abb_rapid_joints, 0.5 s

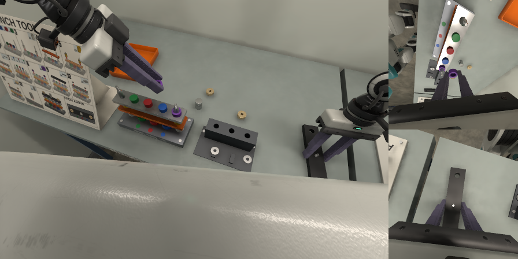R joints 85 72 -106 107 -88 82 -139, 335 -373 16, -26 2 -97, 11 99 -1, 48. L joints 110 60 -105 120 -71 58 -19, 423 128 203, 14 -49 -86, 96 26 0, 27. Torso joints 409. Base. Head 5 62. Camera 134 6 508, 47 4 -88, 9 -100 0
T_ROB_R: MoveAbsJ [85.5,72.1,-106.5,107.1,-87.8,82.1,-139.3], vmax, fine, tool0;
T_ROB_R: g_MoveTo 47.7;
T_ROB_L: MoveAbsJ [110.0,59.7,-104.9,119.8,-70.7,58.1,-19.2], vmax, fine, tool0;
T_ROB_L: g_MoveTo 26.8;
Set_torso [408.6];
Set_base [0.0,0.0,0.0];
Set_head [5.0,62.1];

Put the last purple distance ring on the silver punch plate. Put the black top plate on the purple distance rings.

T_ROB_R: MoveAbsJ [85.5,72.2,-106.5,107.1,-87.8,82.1,-139.4], vmax, fine, tool0;
T_ROB_R: g_MoveTo 36.8;
T_ROB_L: MoveAbsJ [111.4,74.9,-106.2,113.9,-66.1,66.7,-35.7], vmax, fine, tool0;
T_ROB_L: g_MoveTo 16.9;
